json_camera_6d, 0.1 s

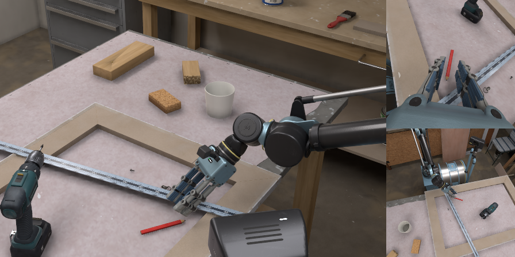R -30 183 1471, -68 72 13, -40 -52 75, 34. Camera 1044, 1 -83 -55
{"arm": {"position": [-0.030, 0.183, 1.471], "rotation": [-0.610, -0.463, -0.643, -0.399, -0.522, 0.754], "gripper": 0.034}}

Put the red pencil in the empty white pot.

{"arm": {"position": [-0.034, 0.191, 1.474], "rotation": [-0.616, -0.461, -0.639, -0.398, -0.519, 0.757], "gripper": 0.034}}
